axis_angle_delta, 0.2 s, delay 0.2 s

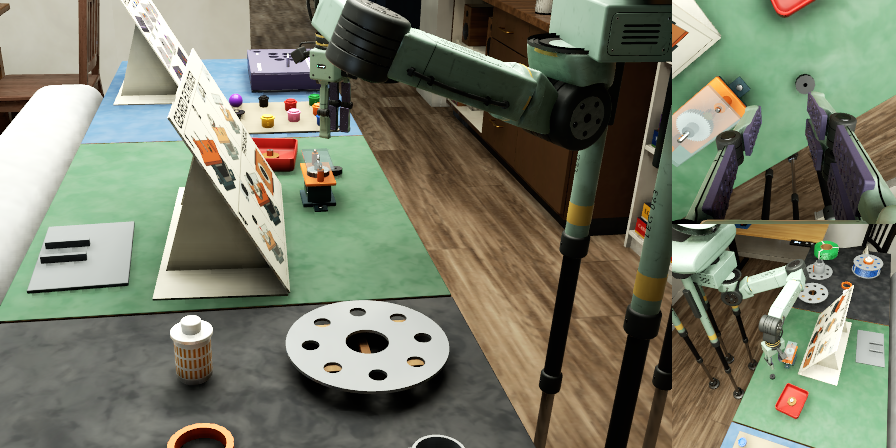R 563 -270 112, 0 1 -100, -57 -82 0, 41. Base. Camera 707 1137 549, -10 -90 -41, -99 10 1

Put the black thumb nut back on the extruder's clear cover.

position: -1.1 -2.9 -6.4; rotation: 0.00 -0.01 1.00 31.4
base: 0.0 0.0 0.0
